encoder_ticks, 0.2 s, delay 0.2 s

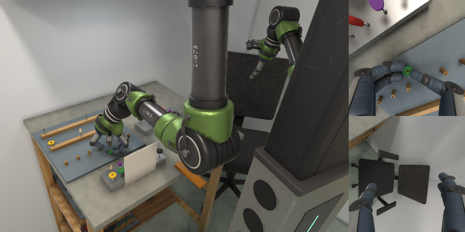R joints 15 -16 141 3 -115 4, 430 -311 260, 73 -20 -65, 61 -23 76, 126, tips 0 -75 146, 12 74 147, -12 74 147. L joints 8 -20 106 -37 -69 -110, 347 322 15, 0 0 -100, 34 94 0, 10, tips 0 15 128, 12 -12 131, -12 -12 131. Torso joints 784. Base. Camera -324 471 629, 72 -42 -55, -45 -89 9
2222,1868,3649,2080,736,2090,126,0,-75,146,12,74,147,-12,74,147,2142,1818,3256,1624,1263,802,10,0,15,128,12,-12,131,-12,-12,131,784,0,0,2048

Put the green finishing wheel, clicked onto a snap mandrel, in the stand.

2222,1868,3648,2079,736,2090,126,0,-75,146,12,74,147,-12,74,147,2158,1919,3240,1668,1244,671,0,0,2,120,12,-1,124,-12,-1,125,784,0,0,2048
